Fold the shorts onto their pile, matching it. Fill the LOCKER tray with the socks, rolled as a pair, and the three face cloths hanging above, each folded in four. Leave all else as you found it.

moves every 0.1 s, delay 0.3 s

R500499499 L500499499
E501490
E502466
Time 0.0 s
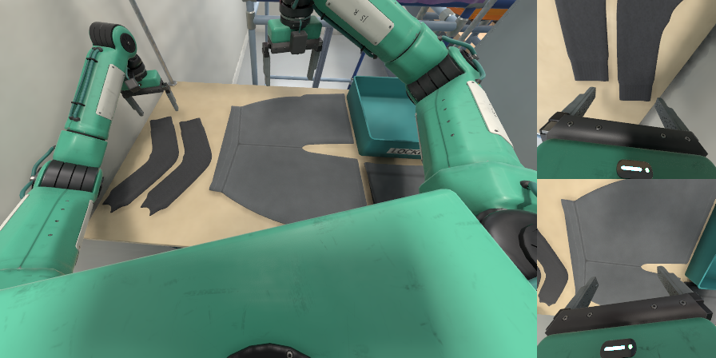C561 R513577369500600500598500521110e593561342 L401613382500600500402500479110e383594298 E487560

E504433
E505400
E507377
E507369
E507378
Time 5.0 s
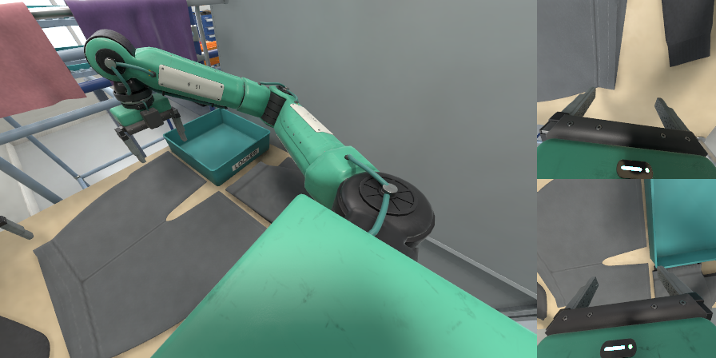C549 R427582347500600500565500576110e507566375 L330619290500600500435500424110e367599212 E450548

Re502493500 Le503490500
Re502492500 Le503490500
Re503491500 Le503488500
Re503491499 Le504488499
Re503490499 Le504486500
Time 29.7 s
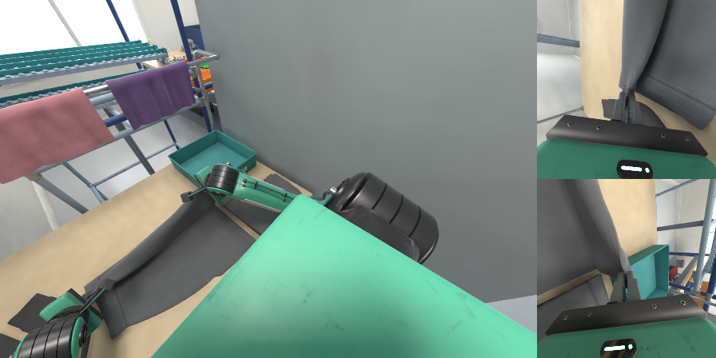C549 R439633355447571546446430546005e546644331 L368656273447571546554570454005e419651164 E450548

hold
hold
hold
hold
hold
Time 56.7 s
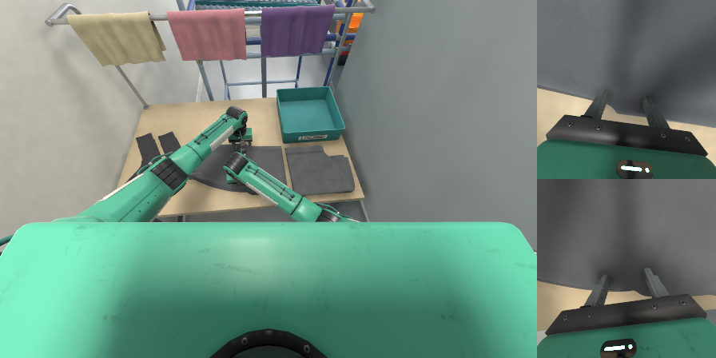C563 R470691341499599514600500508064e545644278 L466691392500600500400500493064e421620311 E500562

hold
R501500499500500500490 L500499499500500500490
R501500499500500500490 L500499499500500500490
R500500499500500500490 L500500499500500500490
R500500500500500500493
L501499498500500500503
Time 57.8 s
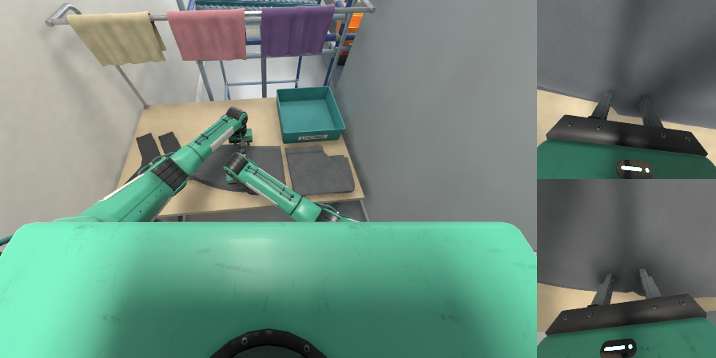C563 R470692341499599513600500508048e545644278 L466692392500600500400500493050e422620311 E500562

hold
R501500499500500500496
hold
hold
hold
R500500499501500500490 L500499499500500500490
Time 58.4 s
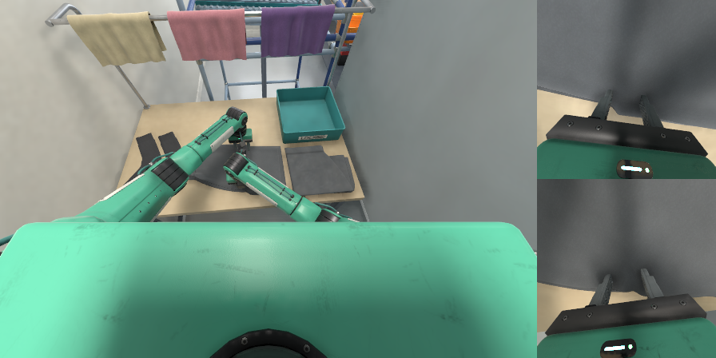C563 R470692341499599513600500508050e545644278 L466692392500600500400500493050e422620311 E500562

R500500499501500500490 L500499499500500500490
R501500499500500500497 L501499499500500500490
hold
hold
L500500499500500500503
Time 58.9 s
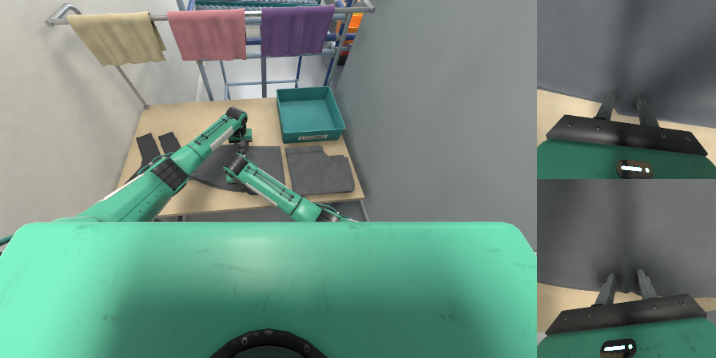C563 R470692341499599514600500508039e545644278 L466692392500600500400500493040e422620311 E500562

hold
hold
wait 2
R500500500500500500490 L501499499500500500490
R500500500500500500490 L501499499500500500490
R501500499500500500490 L500499499500500500493
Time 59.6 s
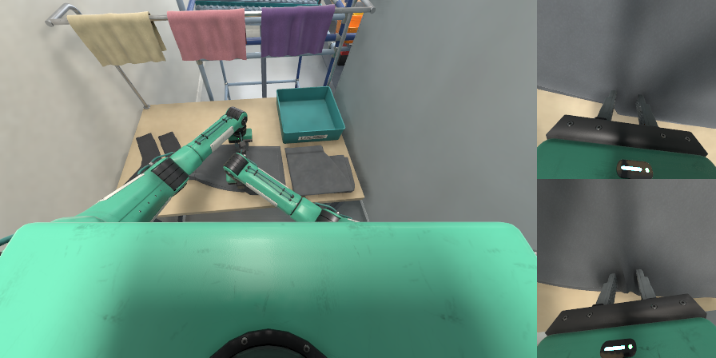C563 R470692341499599514600500508037e545644278 L466692392500600500400500493037e422620311 E500562

R501500499
hold
L501500499
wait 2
R501500499500500500490 L500499499500500500490
hold
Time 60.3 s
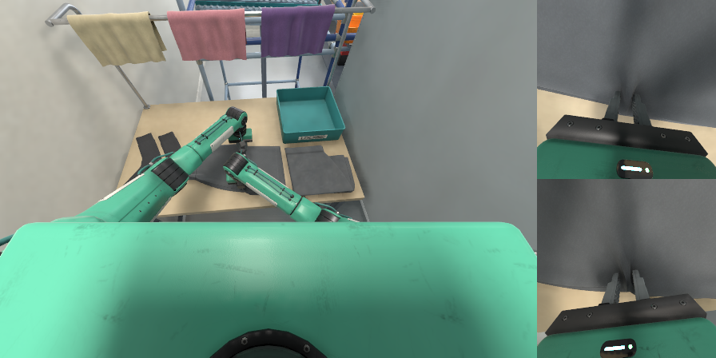C563 R470692341499599514600500508023e545644278 L466692392500600500400500493022e422620311 E500562

hold
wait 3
L501500499501500500504
R501500499500500500493 L501500499501500500493
R501500499500500500493 L501499499500500501493
R501500499500500500493 L501499499500500501495
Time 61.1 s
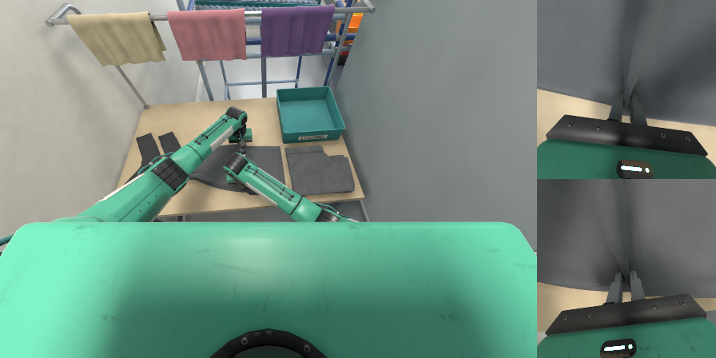C563 R470692341499599514600500508014e545644278 L466692392500600500400500493013e422620311 E500562

L501500499500500500500
hold
hold
hold
hold
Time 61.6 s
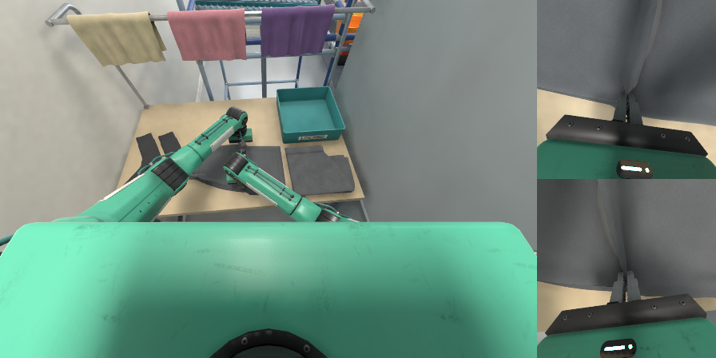C563 R470692341499599513600500508005e545644278 L466692392500600500400500493003e422620311 E500562

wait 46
R500500500500500500540 L500500499500500500540
R500500499500500500540 L500500499500500500540
R501500499500500500540 L500499499500500500540
R501500499501500500530 L500499499500500500525
hold
L501499499
hold
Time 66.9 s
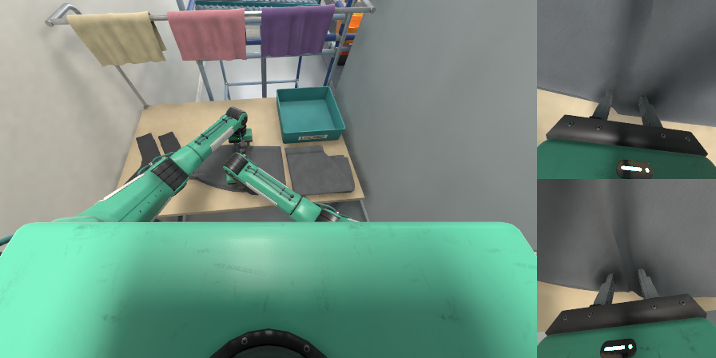C563 R470692341499599513600500508048e545644278 L466692392500600500400500493055e422620311 E500562

hold
R501491497 L500490501500504500500
R501483494 L500482503500508500500
R501486489 L500484505500510500500
R501493485 L500492507500511500500
R502497484 L500496508500511500500
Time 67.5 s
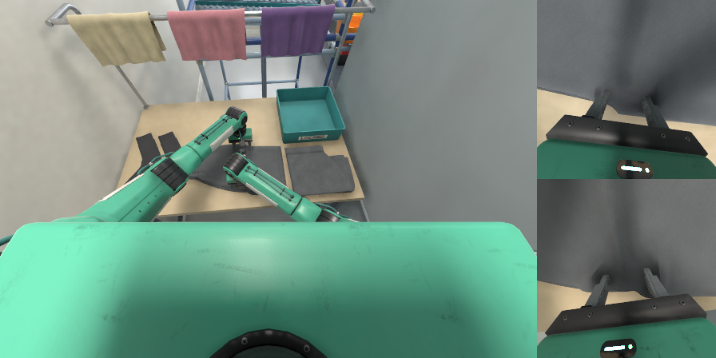C563 R470692341499599514600499508062e545644278 L466692392500600500400500493062e421620311 E500562

R502497486 L500497507500511500500
R502498491 L500497505
L500498501501502500500
R500499499
hold
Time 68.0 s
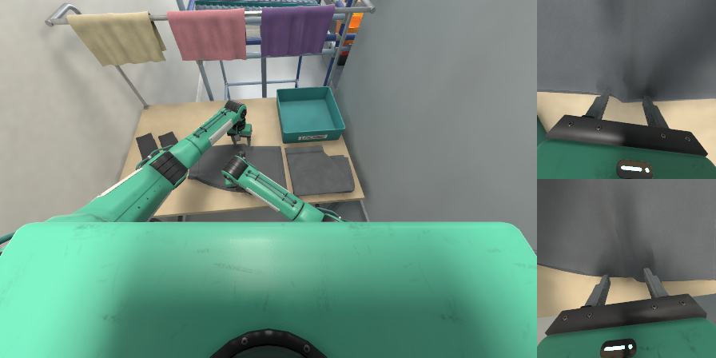C563 R470687334499599514600500508062e547646274 L465686396500600500401500515062e422616315 E500562

R500499499
hold
R501500496500500501494 L501499500500500501494
R501500491 L501501500
R502501488 L501502500500500500500
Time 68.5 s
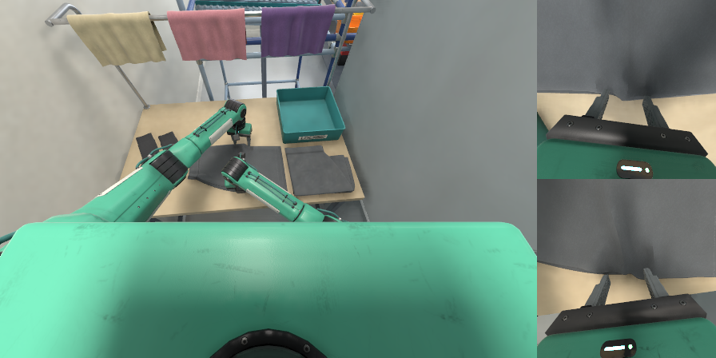C563 R470686333499599514600499508062e547646274 L465686397500600500401500517062e422616315 E500562

R502501486e504502497 L500502500
R502504489 L500502500
R502507495 L501503500
R501509498 L501504499
R500509499 L501504499
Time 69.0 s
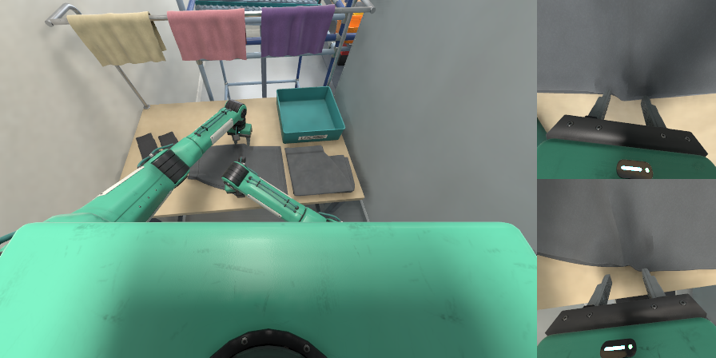C563 R470687328499599514600500508056e549648271 L465687398500600500401500517056e424615315 E500562

R500506502 L500503499
R500502507 L500503499
R499500511 L500503499
R499499512 L500502498
R500499509 L500501498
